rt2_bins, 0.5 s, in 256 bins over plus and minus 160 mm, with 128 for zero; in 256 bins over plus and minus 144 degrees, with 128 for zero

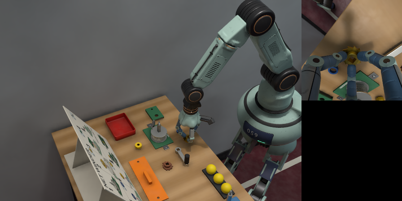R 324 -196 41, -1 1 -100, 98 -18 -1, 21, tips 0 -19 146, 17 11 146, -15 8 144. Base. Camera 1207 342 1118, -58 -49 -65, -65 76 0

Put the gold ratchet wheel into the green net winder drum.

0 149 89 199 128 128 120 245 128 131 127 125 125 126 132 126 127 128 128 128
